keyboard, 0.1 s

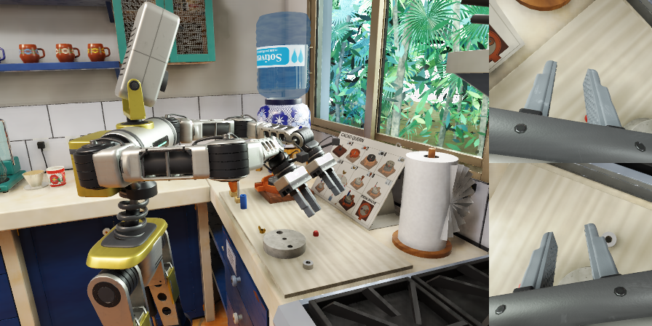R 177 371 835, 52 76 -38, -60 1 -80, 31. L 291 372 988, 51 76 -40, -62 0 -79, 30. Base. Camera 531, -1 27 96, 100 4 0

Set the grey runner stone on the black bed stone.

R> a12 f4 e1 L> a8 f4 s3 e1
